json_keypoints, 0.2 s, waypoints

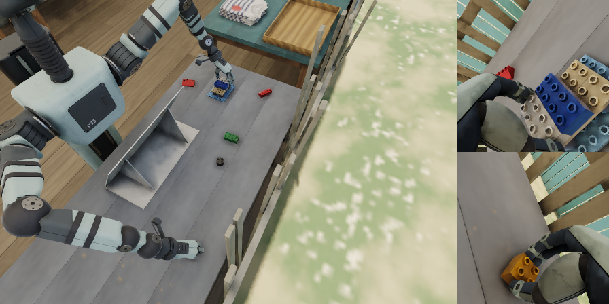R 621 -165 23, 0 0 -100, 81 59 0, 26, tips 13 20 104, 19 58 105, 4 58 105, -8 34 49. L 273 570 48, 0 1 -100, -100 -9 0, 59, tips 12 -5 105, 19 -77 107, 4 -76 105, -8 -36 47. Base. Camera 810 -232 945, -27 44 -86, 84 54 1
{"right": {"points": [621.6, -165.7, 142.9, 602.8, -178.7, 23.0, 639.7, -152.0, 22.9], "thumb": [13.0, 20.2, 104.3], "index": [18.8, 58.5, 105.2], "middle": [4.3, 58.2, 104.9], "ring": [-8.3, 34.0, 48.9]}, "left": {"points": [273.1, 569.3, 167.7, 234.3, 566.6, 47.6, 312.5, 573.4, 47.9], "thumb": [12.1, -5.1, 104.6], "index": [19.2, -77.1, 107.5], "middle": [4.3, -75.5, 104.9], "ring": [-8.2, -36.4, 47.1]}, "base": [0.0, 0.0, 0.000]}

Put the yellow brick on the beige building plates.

{"right": {"points": [621.9, -164.6, 165.9, 609.1, -173.9, 45.9, 634.7, -156.6, 45.8], "thumb": [15.1, 50.1, 92.4], "index": [17.8, 43.0, 100.7], "middle": [4.3, 44.1, 99.7], "ring": [-8.3, 34.8, 47.5]}, "left": {"points": [274.3, 570.4, 166.6, 240.3, 567.1, 46.7, 307.3, 573.1, 46.5], "thumb": [12.1, -4.4, 104.5], "index": [19.3, -77.2, 107.5], "middle": [4.3, -76.5, 104.9], "ring": [-8.2, -36.5, 47.1]}}
